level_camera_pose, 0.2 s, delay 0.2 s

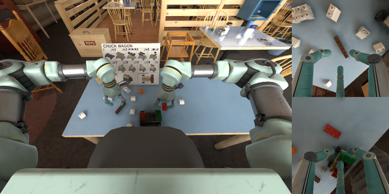R 101 473 312, -1 100 1, -2 1 -100, 37, tips 0 -27 147, 23 13 146, -23 14 146. L -178 490 350, 0 100 0, 89 0 -46, 54, tips 0 35 147, 30 -18 146, -30 -18 147. Base. Head 0 52. Camera 1292, 0 79 62, 100 0 0
R525618328499600501498501400037t500500500i500500500m500500500 L456622337500600500589500454054t500500500i500500500m500500500 B500500500 E500500

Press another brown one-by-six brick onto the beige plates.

R540619339499600501497501400037i500501500 L456628337500600500587500450054t500501500 E501500
